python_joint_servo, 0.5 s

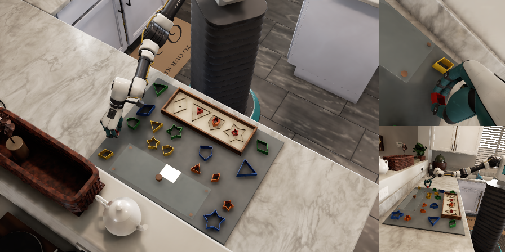R joints 30 48 50 26 -56 23, 460 -714 56, 0 0 -100, 67 -74 0, 17, tips 15 28 125, 24 59 126, 7 61 125, -10 40 65, -22 39 59. Torso joints 454. Base. Camera 1462 -740 1642, -50 18 -85, 33 94 1
arm.servo_j([0.532, 0.838, 0.877, 0.449, -0.984, 0.408])
arm.gripper.move(0.017)
arm.move_thumb(0.015, 0.028, 0.125)
arm.move_index(0.024, 0.059, 0.126)
arm.move_middle(0.007, 0.061, 0.125)
arm.move_ring(-0.010, 0.040, 0.065)
arm.move_little(-0.022, 0.039, 0.059)
torso.move(0.454)
base.move(0.000, 0.000, 0.000)

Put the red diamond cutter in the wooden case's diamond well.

arm.servo_j([0.261, 0.981, 1.264, 0.784, -1.017, 0.243])
arm.gripper.move(0.001)
arm.move_thumb(0.015, 0.038, 0.123)
arm.move_index(0.023, 0.052, 0.124)
arm.move_middle(0.006, 0.057, 0.124)
arm.move_ring(-0.010, 0.040, 0.060)
arm.move_little(-0.021, 0.040, 0.054)
